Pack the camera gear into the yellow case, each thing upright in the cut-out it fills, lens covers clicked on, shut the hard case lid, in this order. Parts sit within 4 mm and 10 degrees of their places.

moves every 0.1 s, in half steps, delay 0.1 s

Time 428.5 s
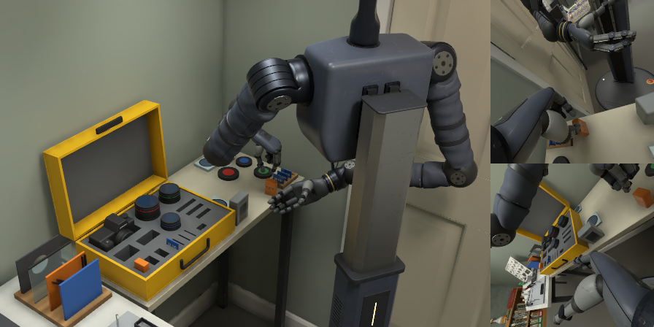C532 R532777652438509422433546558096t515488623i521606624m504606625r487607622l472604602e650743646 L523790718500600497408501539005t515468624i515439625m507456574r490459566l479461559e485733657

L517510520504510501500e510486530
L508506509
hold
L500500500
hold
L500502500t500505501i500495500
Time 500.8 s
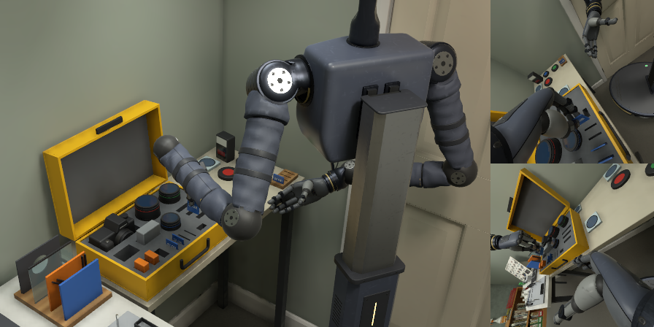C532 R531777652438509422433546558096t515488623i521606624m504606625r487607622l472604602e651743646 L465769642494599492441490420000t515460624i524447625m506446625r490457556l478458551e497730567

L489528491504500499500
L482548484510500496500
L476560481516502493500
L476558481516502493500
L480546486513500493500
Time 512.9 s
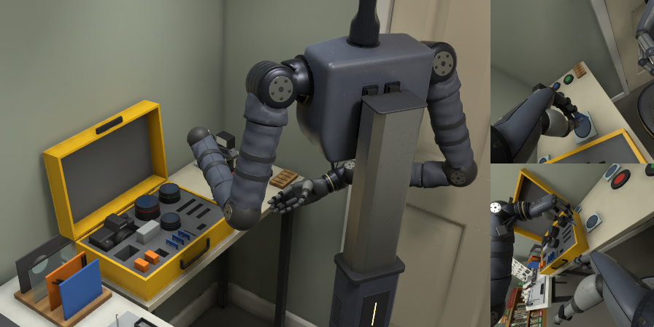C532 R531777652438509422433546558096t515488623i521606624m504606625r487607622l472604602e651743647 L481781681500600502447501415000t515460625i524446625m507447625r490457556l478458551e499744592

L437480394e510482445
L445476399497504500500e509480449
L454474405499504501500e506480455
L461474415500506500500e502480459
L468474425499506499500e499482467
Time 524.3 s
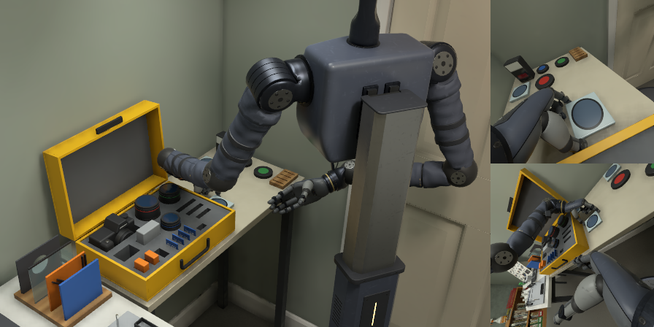C532 R531777652438509422433546558096t515488623i521606624m504606625r487607622l472604602e651743646 L473813704524595481439500421052t516498625i515405627m506456573r490460565l479461559e484742634

L501478499m500500497r500500497l501500497
L501456499501500501500t501468497i501532499m500500497r500500497l501500498
L500426497506500509500i501531499m500500497r500500497l501500498
L500402494511500514500m500500497r500500497l500500498e512510452
L501394490515500518500e514510446
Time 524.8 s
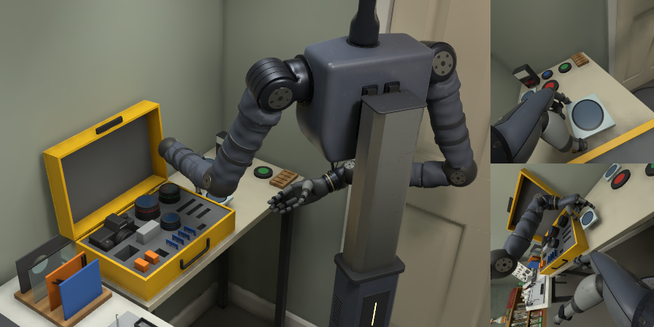C532 R531777652438509422433546558096t515488623i521606624m504606625r487607622l472604602e651743646 L473801704520597484439499421051t515498625i515407627m506456569r491460561l479461555e484743629

L501400487518500524500m500500497r500500497l500500498
L500414486520500528500
L499430484522500528500m500500497r500499498l500499498
L496446482522500528500
L494454480522500528500
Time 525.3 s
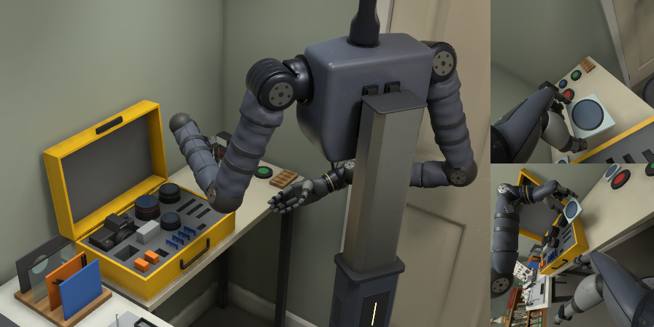C532 R531777652438509422433546558096t515488623i521606624m504606625r487607622l472604602e650743647 L472778701496600503440500420051t515498625i515407627m506456565r491460558l479460552e487745614

L496462479522500531500m500499498r499499499l500499499
L494470477522500531500e531500444
L492476474522500528500
L490480473522500528500r500498499l500499500
L490484470522500531500
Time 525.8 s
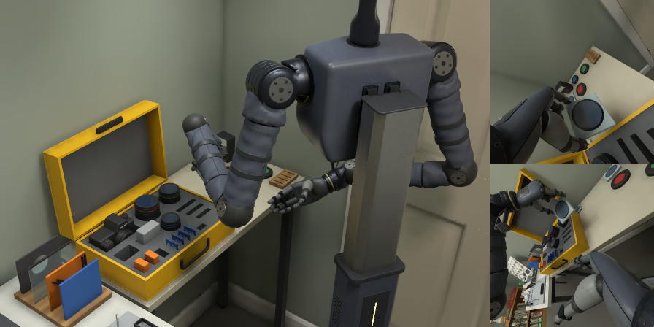C532 R531777652438509422433546558096t515488623i521606624m504606625r487607622l472604602e650743647 L469769695466591525440500420052t515498625i515407627m506455562r490458556l478459551e495744595

L489488469522498531500
L489492469522498531500
L489496469521500530500
L487498467522500528500e540472435
L485504467524500530500e536468437
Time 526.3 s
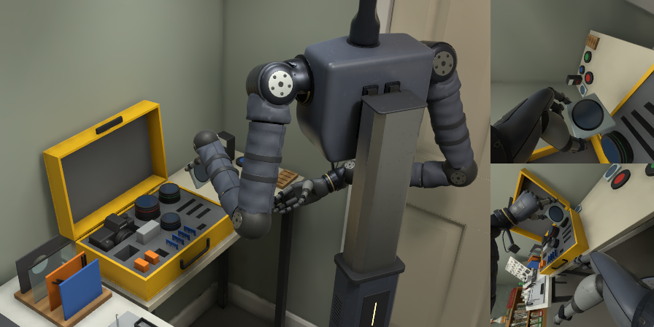C532 R532777652438509422433546558096t515488623i521606624m504606625r487607622l472604602e650743647 L465766687443571542441500420052t515498625i515407627m506455562r490457556l478458551e506738577

L486508466522500531500
L486514466522500531500
L485522467524500530500
L482528467522500528500
L486538472518500524500
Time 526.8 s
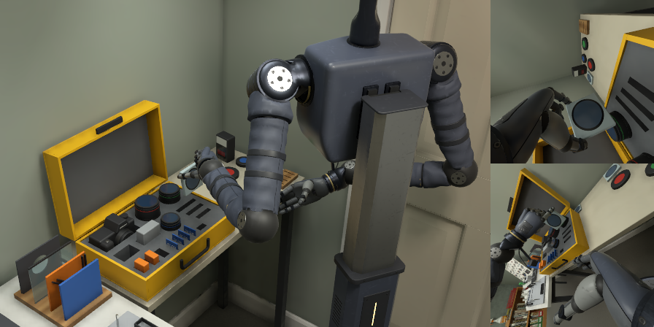C532 R532777652438509422433546558096t515488623i521606624m504606625r487607622l472604602e651743647 L460769679427543554441500420052t515498625i515407627m506455562r490457556l478458551e503727561

L490544479514498520500
L494538489510498513500
L499526496
L500514500
L500506500
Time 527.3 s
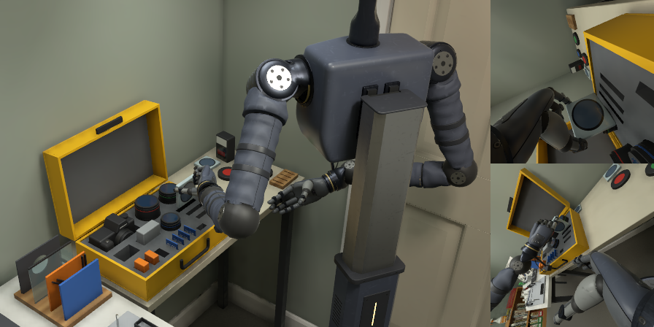C532 R532777652438509422433546558096t515488623i521606624m504606625r487607622l472604602e651743646 L458777676423531556441500419052t515498625i515407627m506455562r490457556l478458551e495724560

hold
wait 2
L500500500
L499502499496500499500
L499506499
L500510500
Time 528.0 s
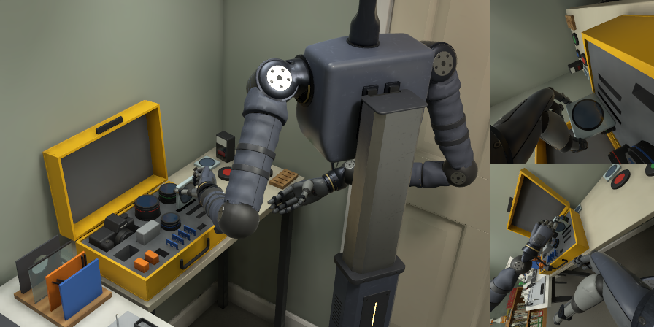C532 R531777652438509422433546558096t515488623i521606624m504606625r487607622l472604602e651743646 L458778675423533555441499419052t515498625i515407627m506455562r490457556l478458551e496724561

L500512500
L500510500
L500510500
L500512500
L500512500
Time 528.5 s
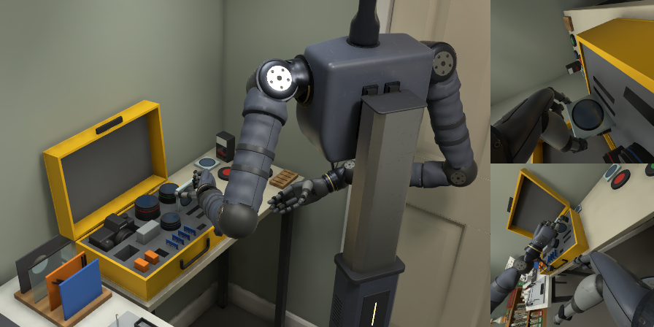C532 R531777652438509422433546558096t515488623i521606624m504606625r487607622l472604602e651743646 L458781675423533555441499419052t515498625i515407627m506455562r490457556l478458551e495725562

L500510500
L500510500
L500510500
L500510500
L500512500
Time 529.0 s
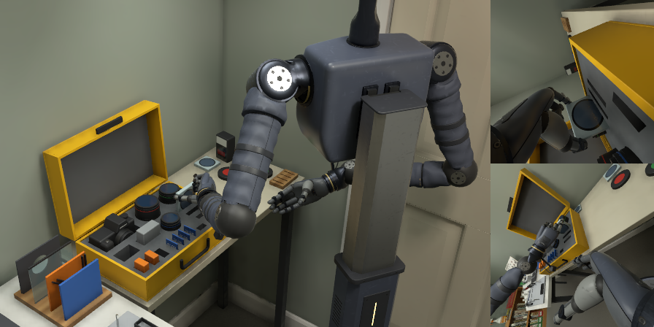C532 R531777652438509422433546558096t515488623i521606624m504606625r487607622l472604602e651743646 L458784675423533555441499419052t515498625i515407627m506455562r490457556l478458551e493725563

L500512500
L500512500
L500510500
L500510500
L500512500
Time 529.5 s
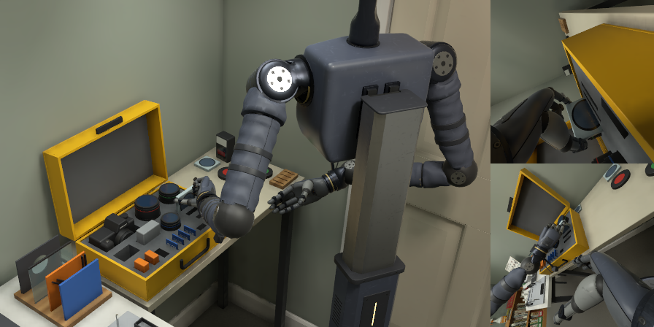C532 R531777652438509422433546558096t515488623i521606624m504606625r487607622l472604602e651743646 L458787675423533555441499419052t515498625i515407627m506455562r490457556l478458551e492726564

L501512501
L500512500
L500510500
L500510500
L500512500e491502506
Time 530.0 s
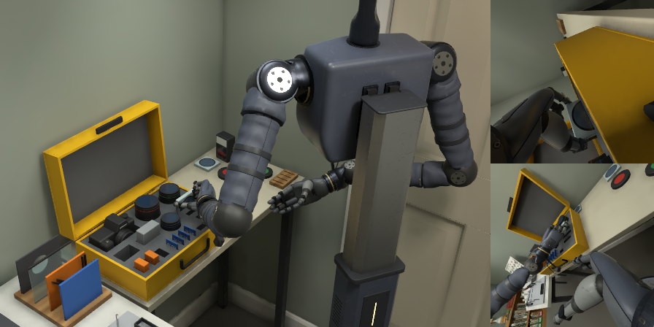C532 R531777652438509422433546558096t515488623i521606624m504606625r487607622l472604602e651743646 L458791675423533555441499419052t515498625i515407627m506455562r490457556l478458551e492727565

L500512500e491500506
L500510500e496502504
L500508500e497502503
L501506499e497502503
L501504499e499500501
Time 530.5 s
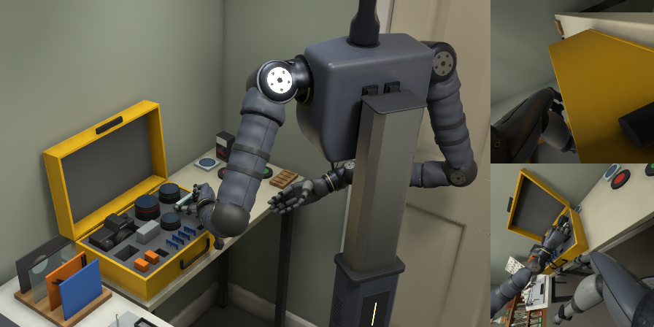C532 R531777652438509422433546558096t515488623i521606624m504606625r487607622l472604602e651743646 L458793675423533555441499419052t515498625i515407627m506455562r490457556l478458551e490727567

L500504500499500499500e499500501
hold
L500502500
Lt502474499i502525501
Lt501490500i501509501
L500500500t500501500i500499500
Lt500502500i500498500
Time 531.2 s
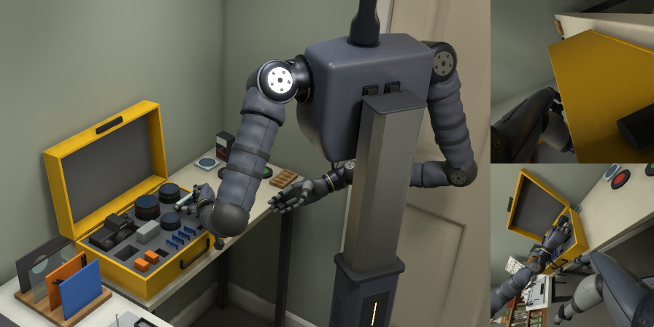C532 R532777652438509422433546558096t515488623i521606624m504606625r487607622l472604602e650743647 L458793675424533555441499419054t514499624i514406626m506455562r490457556l478458551e490727567

L500498500t500503500i500498500
Li500499500
L500496500
L500486500
L500476500
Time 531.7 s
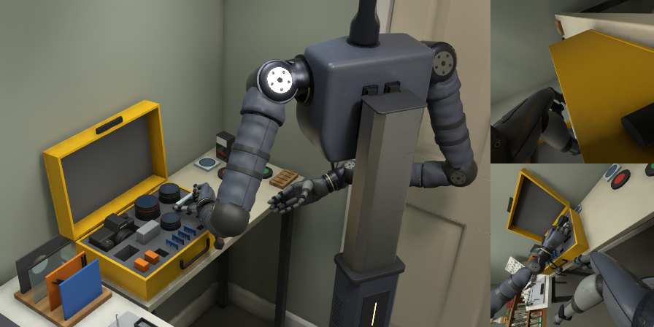C532 R531777652438509422433546558096t515488623i521606624m504606625r487607622l472604602e650743647 L458792675424533555441499419058t514502624i514403626m506455562r490457556l478458551e491727566

L500470500
L500470500t500502500m500500501r500500501l500500501
L500478500t501504500i501499500m500501506r500502504l501502503
Lt501504500i501498499r500501503l501503504
Lm500500506r500502506l500501504
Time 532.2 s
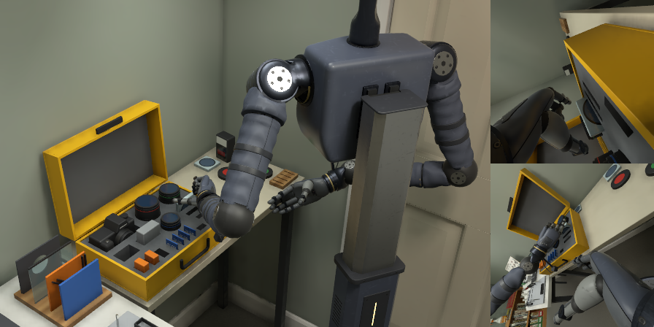C532 R532777652438509422433546558096t515488623i521606624m504606625r487607622l472604602e650743647 L458786675424534555441499419061t515506624i515402626m506456567r490459559l479460554e493725563

Li500498499m500500506l500500503
Li500496499m500500505r500500504l500500503
Lr500500502e511504500
Lm500500502r500500502l500500502e523508500
Li500497499r500500502e527510502
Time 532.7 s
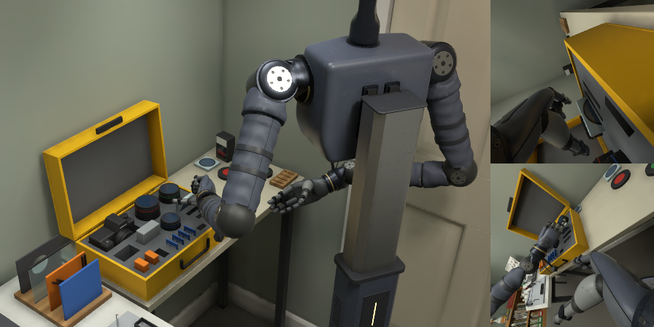C532 R531777652438509422433546558096t515488623i521606624m504606625r487607622l472604602e650743647 L458786675424533555441499419062t515506624i515402626m506456574r490460564l478460558e495726563

Le524510502
Lr500500501l501501501e523508503
Le523508503
hold
Le520508503
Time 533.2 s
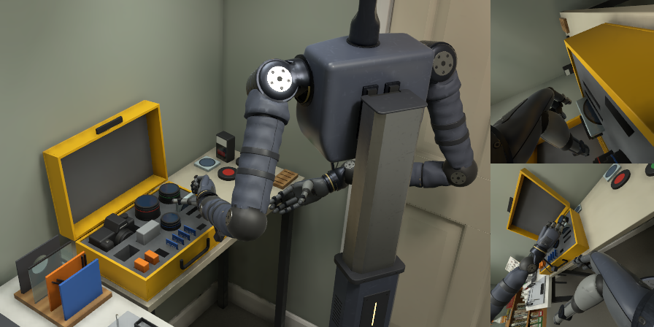C532 R531777652438509422433546558096t515488623i521606624m504606625r487607622l472604602e651743646 L458786675424533555441499419062t515506624i515403626m506456574r490460566l479461560e501728564

hold
Le521508504
Le524508504
hold
Le520506506
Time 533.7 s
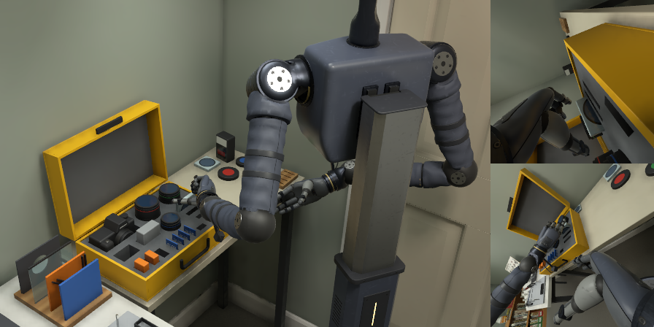C532 R532777652438509422433546558096t515488623i521606624m504606625r487607622l472604602e651743646 L458786675424533555441499419062t515506624i515403626m506456574r490460566l479461560e506730565

L501498501t500496500i500499499e524508507
L501494507500496494500i500500499e514506506
L503488517501492487500
L504484530503486480500
L504486541504482473500i500496498
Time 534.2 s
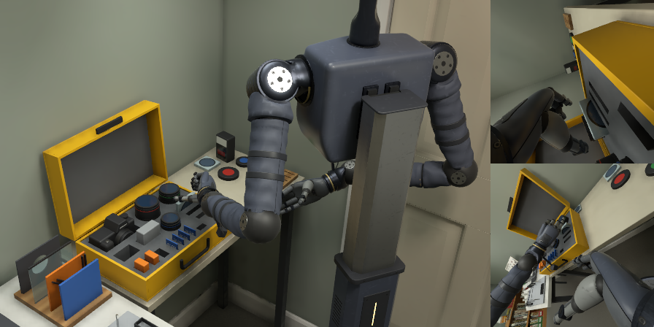C532 R532777652438509422433546558096t515488623i521606624m504606625r487607622l472604602e651743647 L459784679423539551446505416056t515502624i515407627m506456574r490460566l479461560e508732567

L505488548506480469500i500496498
L505490551504480467500t500497501i500494499
L505492551503480469500t500488501i500503500m500500498r500500498l500500498
L505494551503480469500t500501500i500497499m499500500r499500500l500499500
L504494552504480467500t500504499i500496498m500500501l500500501
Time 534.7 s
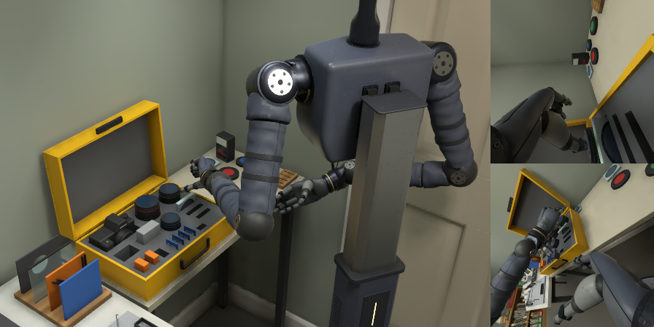C532 R531777652438509422433546558096t515488623i521606624m504606625r487607622l472604602e651743646 L460783690428557540465520409048t515496625i515409628m506456573r490460565l479461559e505737574

L504494552506480469500i500493498m500500501r500500501l500500501
L505498554504480470500
L505498554503480469500i500495498
L504500555504480467500i500494498e502522562
L504502555506480469500t501490501i500501500m500500499r500500499l500500499e493518561
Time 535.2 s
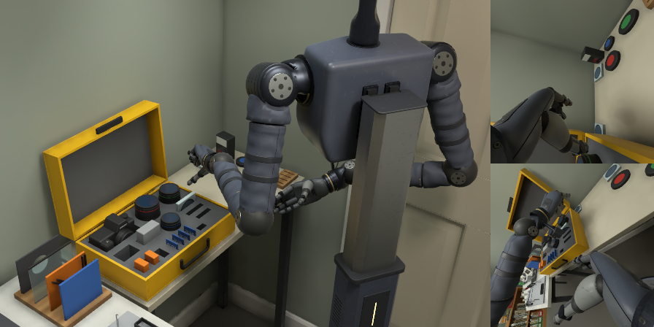C532 R532777652438509422433546558096t515488623i521606624m504606625r487607622l472604602e651743646 L462783706443577529493531405056t515502624i515407627m506456574r490460566l479461560e506745592

L504502555504480470500t501480501i500511501m500500497r500500497l501500497e481514558
L504502555503480469500t501475500i501518501m500500497e474510559
L503502557504480467500t499509499i499490497m500500501r500500501l500500501e471508559
L501504555506480469500i499482496e471504559
L504508555504480470500t499499500i499502497l500500502e470502558
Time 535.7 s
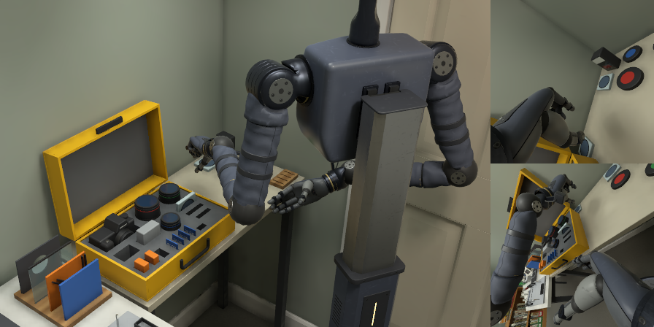C532 R531777652438509422433546558096t515488623i521606624m504606625r487607622l472604602e651743646 L463784721462590524520533408046t515496625i515412628m506456574r490460565l479461559e500748608

L504508555503480469500t500488499i499508498e480500562
L503510557504480467500t500495500i500501498e483498562
L504510558506480469500t500512499i500485498e477494559
L503512557504480470500t500516500i500485499e478492561
L503514557503480469500e484490561
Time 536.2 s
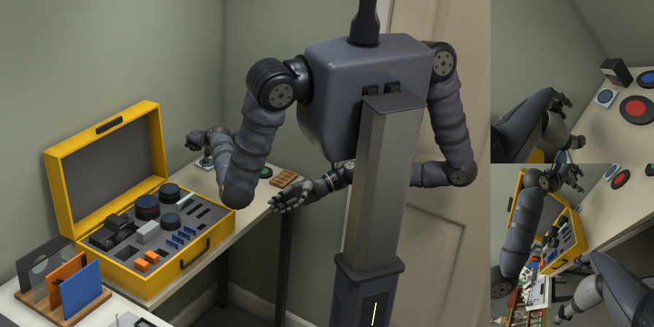C532 R532777652438509422433546558096t515488623i521606624m504606625r487607622l472604602e651743646 L465787735483596523544528414046t515495625i515410626m506456574r490460566l479461559e495747621

L504518555504480467500e480486559
L503520557506480469500e476482558
L501524555504480470500e474478559
L503528557504480470500e477476562
L501534555506480469500e487474566
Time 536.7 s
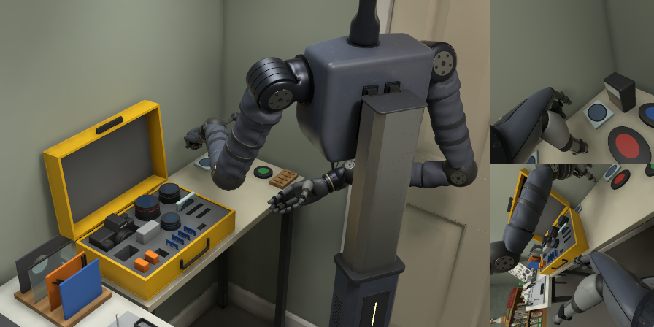C532 R531777652438509422433546559096t515488623i521606624m504606625r487607622l472604602e651743646 L467794751509596526567513427057t515502625i515405625m506456574r490460566l479461559e488742641

L501542555506480469500e504476569
L503546545503484475500
L504548533502488482500
L501540518501492490500
L501530507501496496500
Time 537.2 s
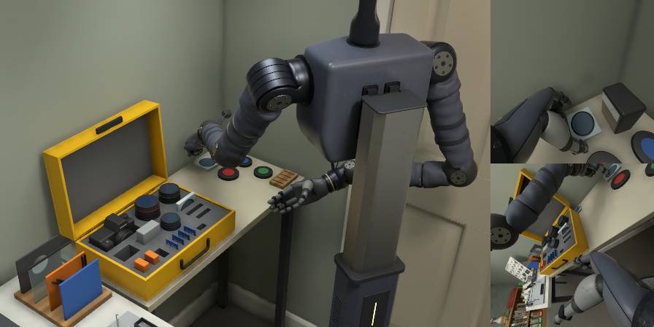C532 R531777652438509422433546558096t515488623i521606624m504606625r487607622l472604602e651743646 L468806762525592530578500437057t515502625i515405625m506456574r490460566l479461559e490736657

L500516503
L499504499
hold
hold
L499508499500502500500
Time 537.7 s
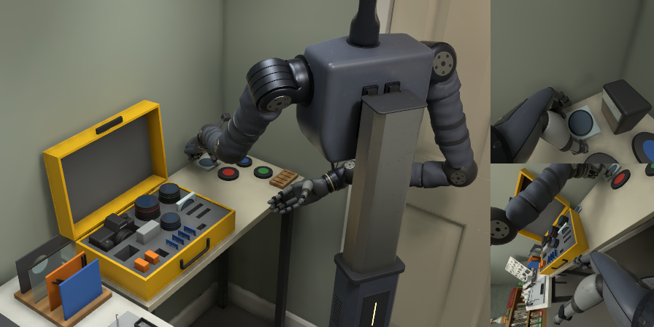C532 R531777652438509422433546558096t515488623i521606624m504606625r487607622l472604602e651743646 L468807762525592531578500437057t515502625i515405625m506456574r490460566l479461559e491735659

L499518499
L499524499503502500500
L500524500
L500518500500500500500
L501510499
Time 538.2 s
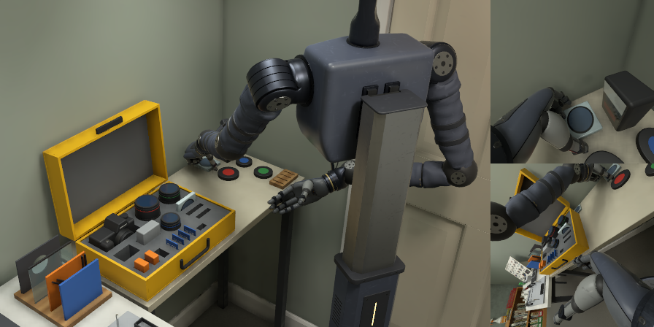C532 R531777652438509422433546558096t515488623i521606624m504606625r487607622l472604602e651743646 L467813762526591531577500436057t515502625i515405625m506456574r490460566l479461559e491733662

hold
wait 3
Lt500500499
Lt500493500i501508500
L500500503t500489500i501512500
Lt499487500i500511500
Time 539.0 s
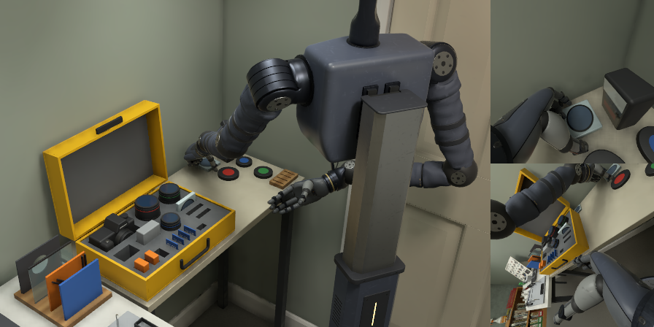C532 R532777652438509422433546558096t515488623i521606624m504606625r487607622l472604602e651743647 L468813762526591531577500436049t516498624i515412626m506456574r490460566l479461559e491733662

Lt499488500i499511500
Lt500495500i500506500
Lt501483500i502519499m500500497r500500498l500500498
Lt502471497i504530495r500500497l501500497
Lt502468496i503532494m500500497
L501492499t502466495i503532494m500500497r500500497l501499497
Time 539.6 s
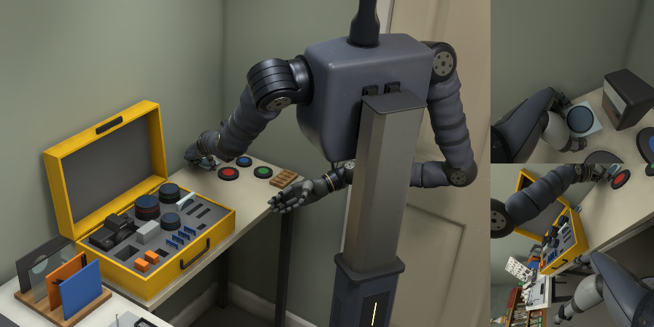C532 R531777652438509422433546558096t515488623i521606624m504606625r487607622l472604602e651743647 L468813762526591531577500436044t516495624i516416625m506456571r490460563l479461557e491732663

L503476497t501465495m500500497r500500497
L514466480m500500497l500500498
L537468452500498500500t502466495m500500497r500500497l500500498
L551476430500496500500e518550398
L556486423t504466495m500500497r500499497l500499498e503536401
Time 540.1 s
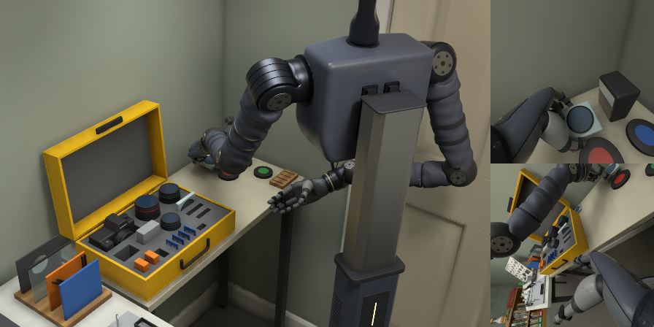C532 R531777652438509422433546558096t515488623i521606624m504606625r487607622l472604602e651743647 L473807756525592531578500437043t514494624i517416626m506456567r490460560l479460554e492739651

L557496424500498500500e491524408
L557502424m500500497l500499498e500520415
L560506424499496499500m500499498r499499499e522518420
L560510424e529514424
L553516434500498500500e513508436
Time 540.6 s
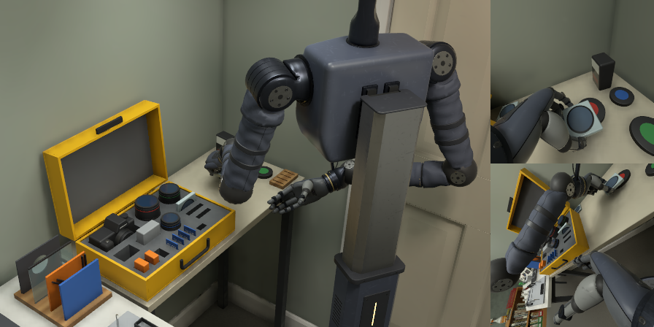C532 R531777652438509422433546558096t515488623i521606624m504606625r487607622l472604602e651743647 L488806735524592532580500440044t515494625i517416626m506456563r490459557l478459551e495747627

L537524449500498500500r500499499l500499500e504504456
L521528470e507502476
L510528487e509500492
L504520496
hold
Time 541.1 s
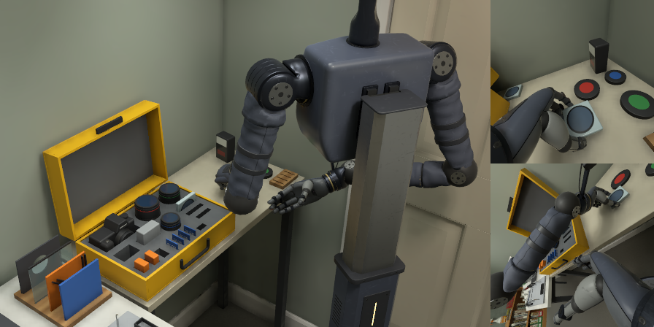C532 R531777652438509422433546558096t515488623i521606624m504606625r487607622l472604602e651743647 L495813725524592532581500441044t515494625i517416626m506455563r490458556l478458551e498748617

L501502499
Lt504466495i501532494r500499499
hold
hold
Lt501482499i502517499
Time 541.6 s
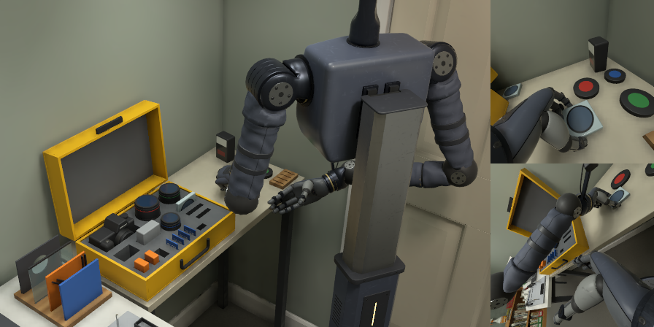C532 R531777652438509422433546558096t515488623i521606624m504606625r487607622l472604602e651743647 L495813725524592532580500441044t517494625i514416625m506455563r490457556l478458551e498748617

Lt499500500i502500500r500501500
L500498500t498501500i501499500
Lt499503500i501498500
L500496500t499503500i500497500
L500494500t500506500i500492500m500501503r500501502l500501501
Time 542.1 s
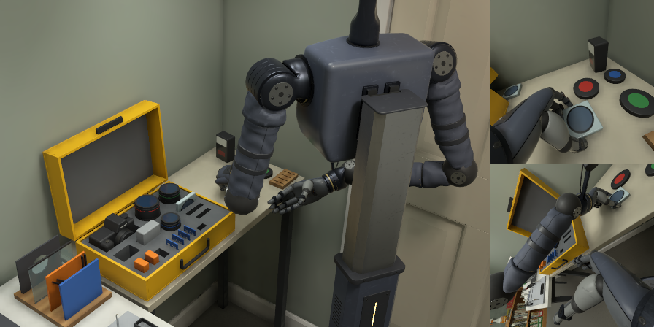C532 R531777652438509422433546558096t515488623i521606624m504606625r487607622l472604602e650743647 L495813725524592532580500441049t516498625i516413625m506455563r490458556l478458551e498748617

L500486500500502500500t500504500m500500506r500501504l501502505
L499476501500506500500t500501500m500500506l500501503
L499478504500518503500t499499500m500500506r500501506l501501505
L497488506500530506500m500501505l501501504
L497494506500534506500m500501504r500501504
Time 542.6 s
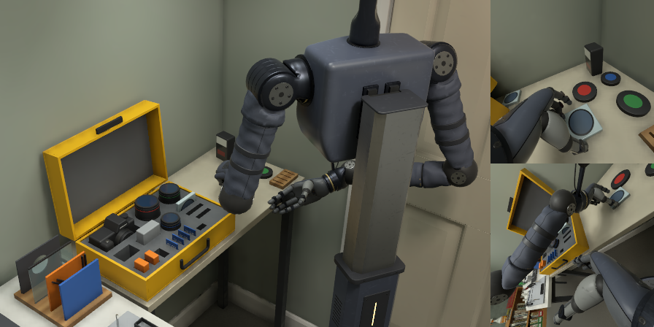C532 R532777652438509422433546558096t515488623i521606624m504606625r487607622l472604602e651743647 L495809726525592530575501433055t515501625i516406625m506456571r490460562l478460556e495747616

L496496507499534504500l500500502
L497498506499536504500r500500502
L497496506500536506500m500500501l500500501
L497496506500534506500
L496498507499534504500
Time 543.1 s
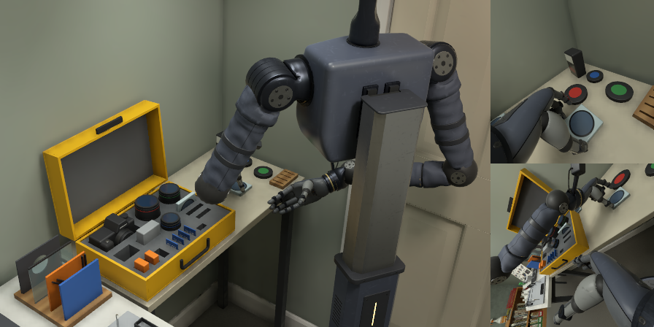C532 R531777652438509422433546558096t515488623i521606624m504606625r487607622l472604602e650743647 L494808727528594520549504413055t515501625i516405625m506457574r490460566l479461559e479742619

L496498507499536504500
L497496506500536506500
L497498506500534506500
L499498507499534504500
L497498506497534506500
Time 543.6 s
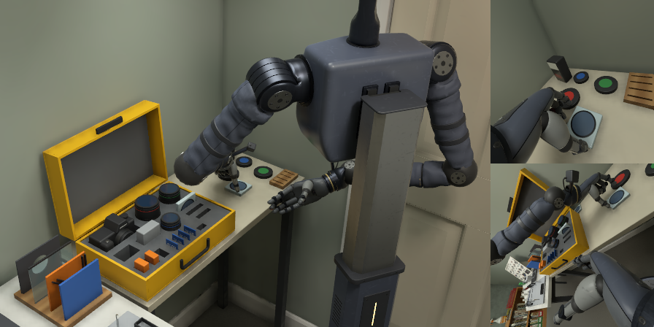C532 R531777652438509422433546558096t515488623i521606624m504606625r487607622l472604602e651743646 L494808728528596509515505401055t515501625i516405625m506457574r490460566l479461559e463730630

L497498506499536504500
L500498506499536504500e460440562
L497498506500534506500
L497498506497532506500e480448559
L496500507497532506500
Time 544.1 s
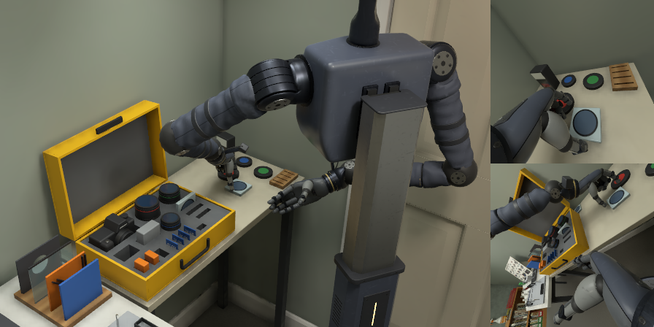C532 R531777652438509422433546558096t515488623i521606624m504606625r487607622l472604602e651743646 L493808729524597500483504401055t515501625i516405625m506457574r490460566l479461559e454716645

L499498507499534504500
L500498506500536506500
L503500503500536506500
L503500506499534504500
L501500504499530504500
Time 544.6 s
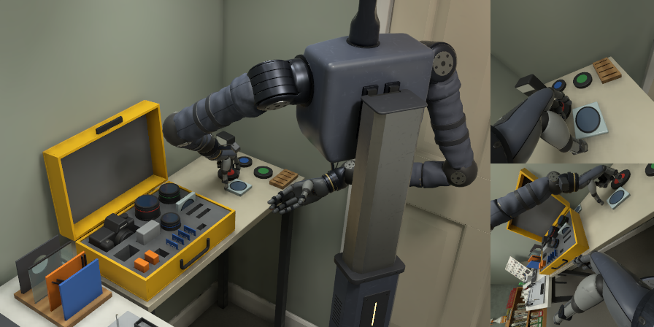C532 R531777652438509422433546558096t515488623i521606624m504606625r487607622l472604602e651743647 L492808731518598492453501412055t515501625i516405625m506457574r490460566l479461559e457717650

L501500504500524503500
L499500501500518503500
L499500501500512503500
hold
hold
